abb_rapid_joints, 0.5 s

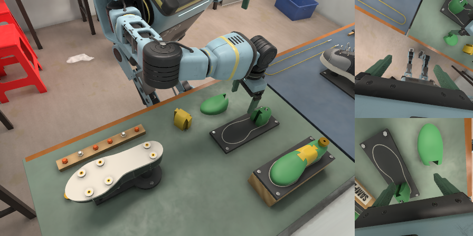R joints 132 25 -100 98 -82 83 6, 511 -85 93, 1 0 -100, -91 41 -1, 100. L joints 139 31 -60 118 -56 115 -81, 342 129 322, 0 0 -100, 0 -100 0, 110. Torso joints 331. Base. Camera 735 -699 738, -40 47 -79, 72 70 5
T_ROB_R: MoveAbsJ [132.5,25.1,-100.0,98.4,-82.1,82.9,6.1], vmax, fine, tool0;
T_ROB_R: g_MoveTo 100.3;
T_ROB_L: MoveAbsJ [139.1,30.9,-59.7,117.7,-56.1,115.1,-81.3], vmax, fine, tool0;
T_ROB_L: g_MoveTo 110.0;
Set_torso [330.5];
Set_base [0.0,0.0,0.0];

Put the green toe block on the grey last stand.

T_ROB_R: MoveAbsJ [135.4,34.2,-102.3,119.0,-82.8,80.9,25.1], vmax, fine, tool0;
T_ROB_R: g_MoveTo 107.3;
T_ROB_L: MoveAbsJ [139.4,30.9,-59.6,117.5,-55.9,115.3,-81.4], vmax, fine, tool0;
Set_torso [328.7];
Set_base [-0.1,-0.1,0.0];
